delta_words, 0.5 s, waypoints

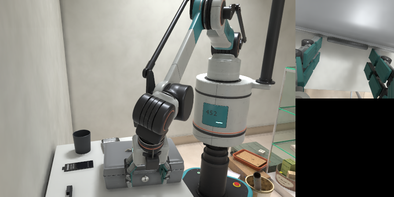R -1 405 555, -6 91 40, 99 0 16, 85. Camera 469, 0 30 95, 100 -1 0

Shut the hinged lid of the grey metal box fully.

R right 1 up 56 near 13
